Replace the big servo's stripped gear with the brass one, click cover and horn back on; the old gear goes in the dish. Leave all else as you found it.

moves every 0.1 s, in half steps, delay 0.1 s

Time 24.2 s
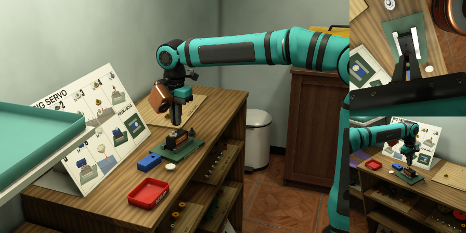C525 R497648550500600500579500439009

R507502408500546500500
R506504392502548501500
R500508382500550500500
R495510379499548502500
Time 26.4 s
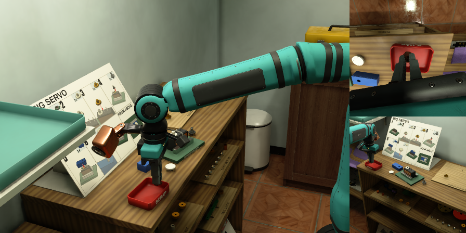C525 R483660482500600500478500403009

R504498502
hold
hold
R502498501
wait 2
R481520511
R465540521
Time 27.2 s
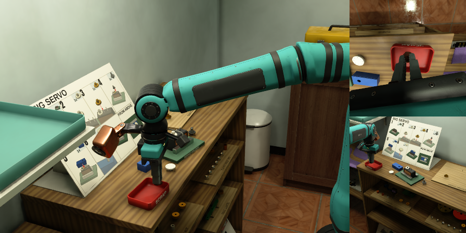C525 R483660482500600500478500403009

R464558523
R478558514
R496538505500500500500
R502520501
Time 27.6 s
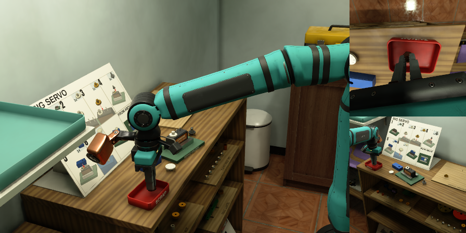C525 R478668485500600500478500403009

hold
hold
hold
R502498501500500500525
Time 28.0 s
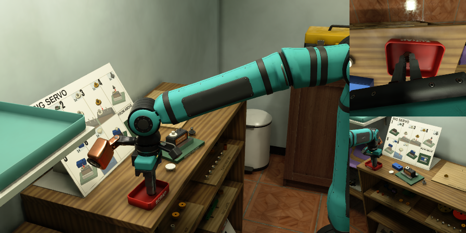C525 R478670485500600500478500403009

hold
hold
hold
R503492499
R503468499
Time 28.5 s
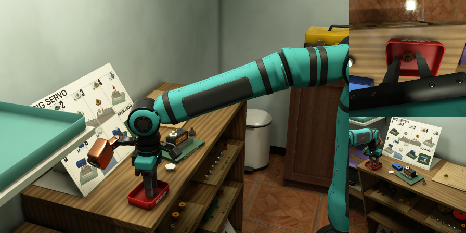C525 R478670485500600500478500403034

R502442505500498500500
R504430533500486500500
R509436567500470500500
R513448600500458500500
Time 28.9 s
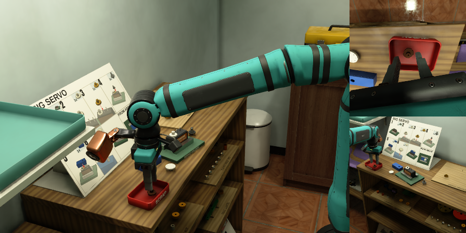C525 R478664486500600500479500402034

R517456615500452500500
R519460625500452500500
R520464628500452500500
R521470630500452500500
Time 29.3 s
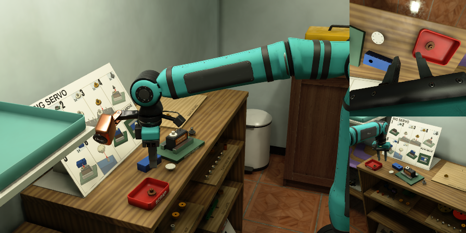C525 R480657501500600500501500400034

R523476631502452501500
R523482631503452499500
R523486631503452499500
R520490632503452499500
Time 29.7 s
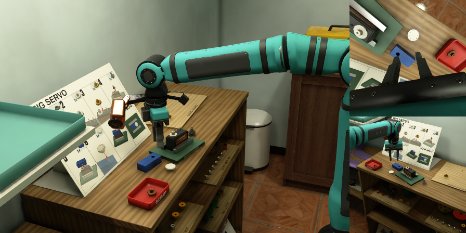C525 R483652524499600499531500405034

R520492632501452498500
R520496632501452498500
R517498633500452500500
R517504633502452501500
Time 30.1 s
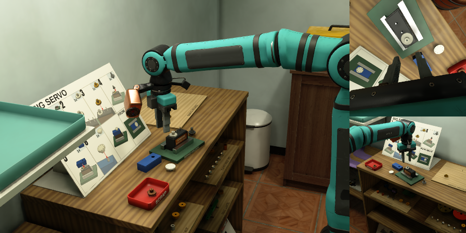C525 R487650546500600499556499417034

R515506632502452501500
R514510631503452499500
R511512632503452499500
R508516633503452499500
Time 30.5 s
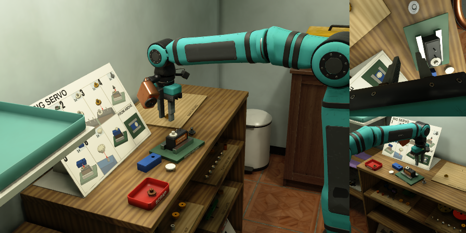C525 R489651568499600499577500436034

R506518632503452499500
R503522631503452499500
R500524627501452498500
R497524615501452498500
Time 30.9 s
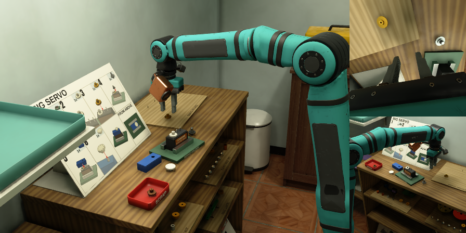C525 R490654590500600500591500459034

R495522596500454500500
R497516561502468501500
R498506530502482501500
hold
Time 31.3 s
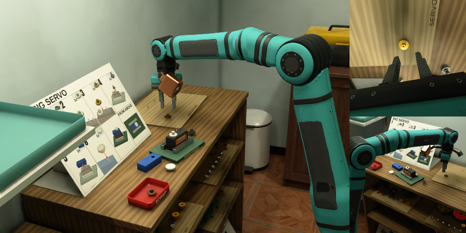C525 R489659607500600499599500484034

hold
hold
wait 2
R500498496
R501496494
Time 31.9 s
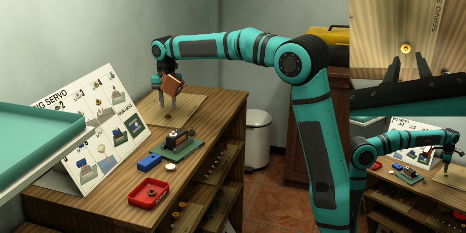C525 R489659608500600500599500486034

hold
hold
hold
hold
R499524506
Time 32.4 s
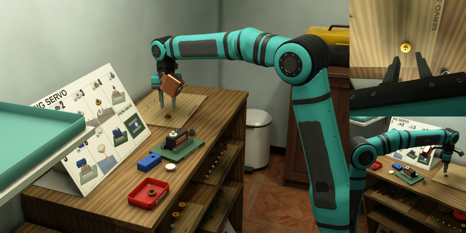C525 R489659608500600500599500486034

R496548513
R496560513
R496552507
R500528500
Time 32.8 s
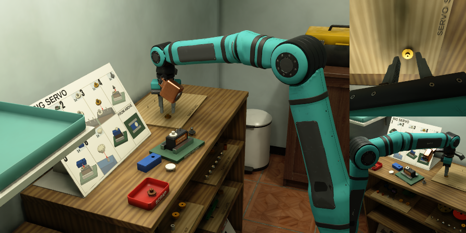C525 R488666610500600499599500486034

R501512498
hold
hold
hold
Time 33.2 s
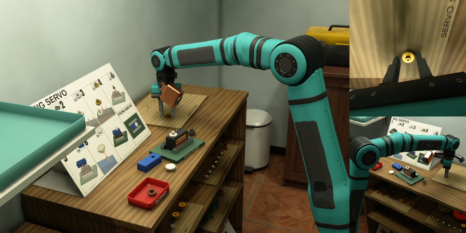C525 R488669610500600500599500486034

R504496497500500500466
hold
hold
hold
R501496498
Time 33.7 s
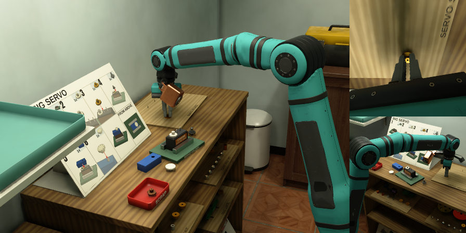C525 R489669610500600500599500486009

R501490498
R501482498
R501466498
R501456498
R501460498
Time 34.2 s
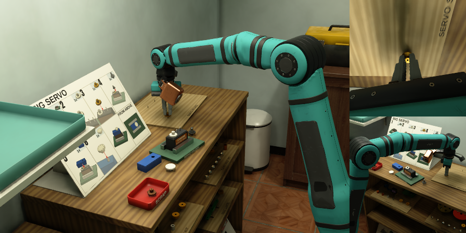C525 R488666610500600500599500486009

hold
hold
hold
hold
R506486465502512501500
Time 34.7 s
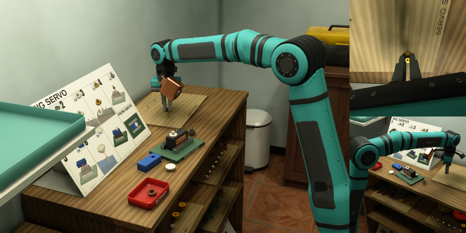C525 R488663610500600500599500486009

R512474430500524500500
R518462391502532501500
R520458372500536500500
R519458365500536500500
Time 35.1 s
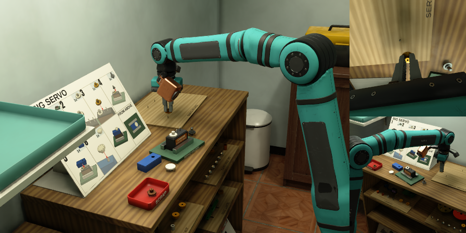C525 R490659599500600500597500474009

R521458361498536499500
R521460361497536501500
R522460359499536502500
R522464359499536502500
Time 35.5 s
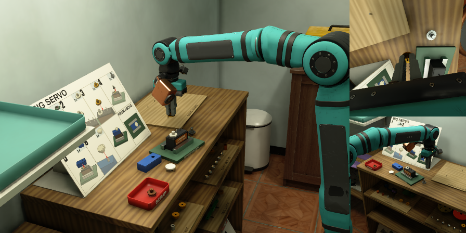C525 R493653577500600500589500455009

R521470361500534500500
R519486380498526499500
R515502405
R511508441
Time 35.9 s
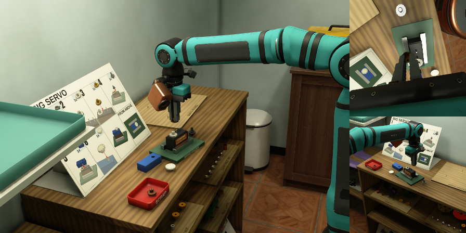C525 R496649555500600501579500439009

hold
hold
hold
hold
R501502498
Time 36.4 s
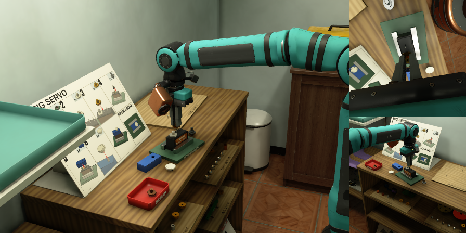C525 R497650550500600500579500438009

R501504498
R501508498
R501508498
R501508498
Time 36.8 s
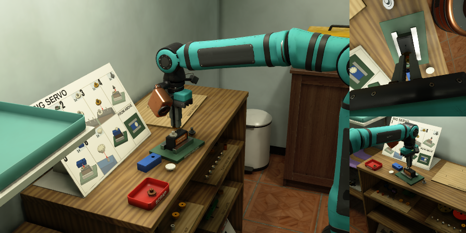C525 R497651550500600500579500438009

R501506498
hold
hold
hold
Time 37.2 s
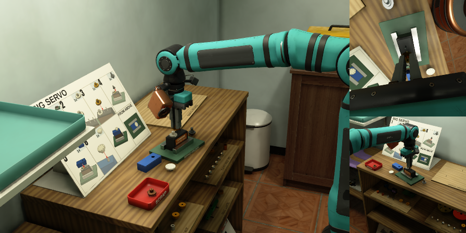C525 R497652550501600500579500438009

hold
R501506498
R501514498
R501518498
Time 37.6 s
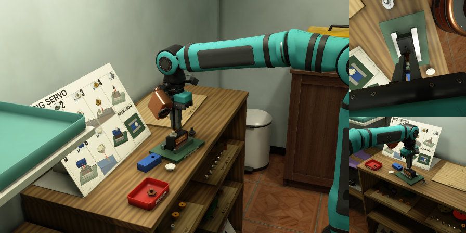C525 R497653550501600500579500438009

R501516498
hold
hold
hold
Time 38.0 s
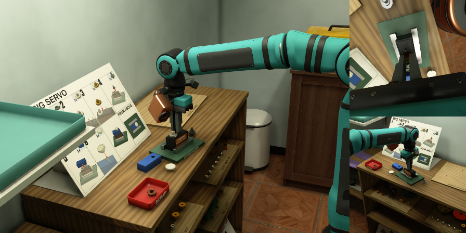C525 R497656550501600500579500438009

R501500498499500502525
hold
hold
hold
R501494498
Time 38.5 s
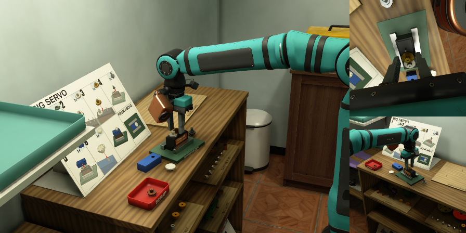C525 R497656550500600500579500438034

R501482498
R504468502
R516464526
R530472553
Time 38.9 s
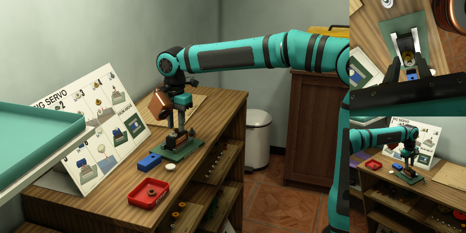C525 R497653550500600500579500438034

R544492579
R551508592
R554528595
R552540590
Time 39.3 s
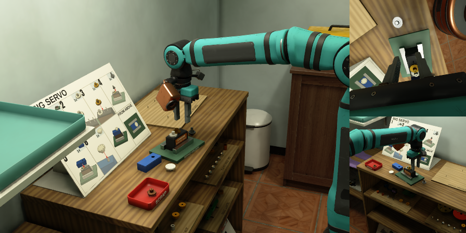C525 R503652563500600499579500438034

R544550575503500499500
R533552556
R520538532
hold
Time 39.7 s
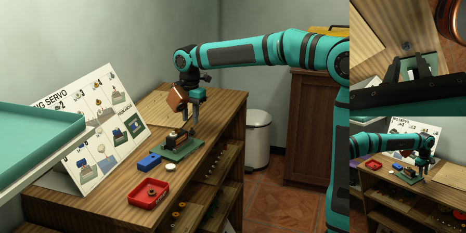C525 R510659574500600499579500439034

R504504502
hold
hold
R501516498
R501532498
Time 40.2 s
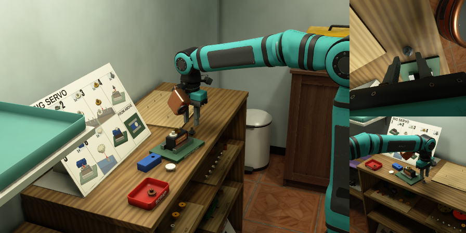C525 R511662576500600500579500438034

R501540498
R504536497
R504520497
hold
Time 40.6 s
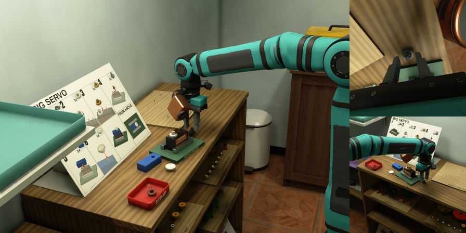C525 R511668576500600500579500438034

R501500498
hold
hold
R501498498500500500466
hold
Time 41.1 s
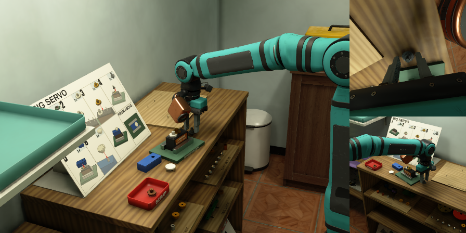C525 R511669576500600500579500438034

hold
hold
R502494496
R502488496
R502476496
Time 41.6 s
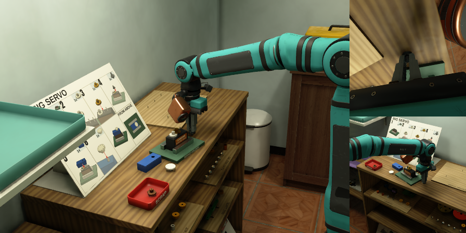C525 R511669576500600500579500438008

R501462498
R501460498
hold
hold
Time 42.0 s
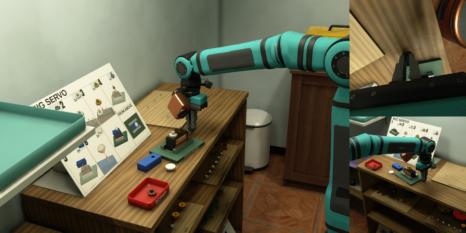C525 R511665576500600500579500438008

hold
hold
R494476481
R484456461
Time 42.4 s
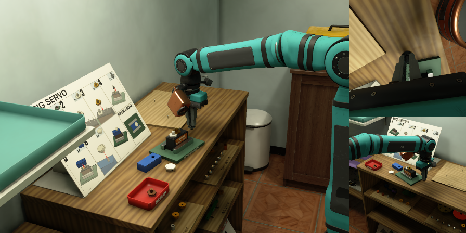C525 R511663576500600500579500438008

R473432438
R466422423
R461420416
R460428414
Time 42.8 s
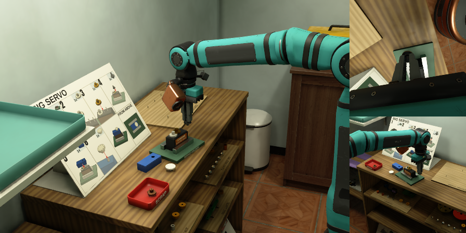C525 R506653566500600500579500438008

R465456425
R474488440
R486506464
hold
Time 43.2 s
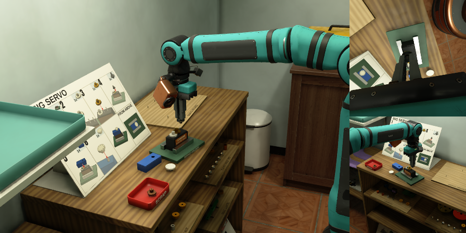C525 R500647555500600500579500438008

hold
hold
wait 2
R501502498
R501506498
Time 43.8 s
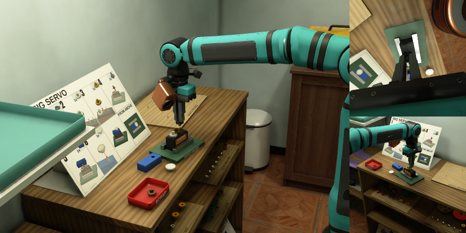C525 R500648554500600500579500438008

R501508498
R501508498
R501506498
R501504498
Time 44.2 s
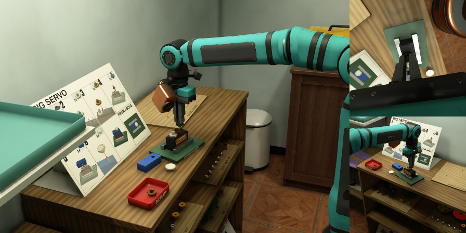C525 R500649554500600500579500438008

R501504498
hold
hold
hold
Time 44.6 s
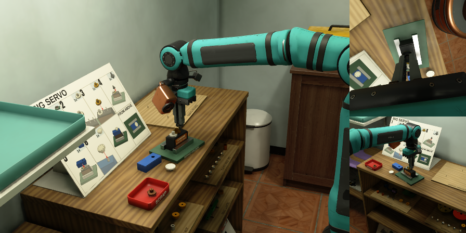C525 R500650554500600500579500438008

R501506498
R501512498
R501518498
R501514498
R501510498
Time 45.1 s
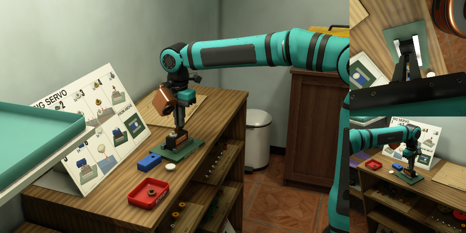C525 R500652554500600500579500438008

hold
hold
hold
R501500498500500500540
R501500498500500500540
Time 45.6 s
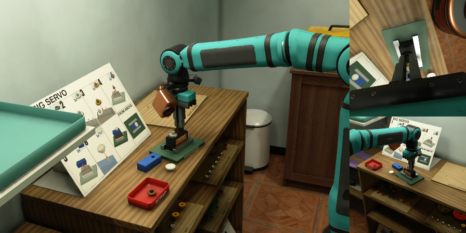C525 R500653554500600500579500438008

R501500498500500500540
R503498499500500500524
hold
hold
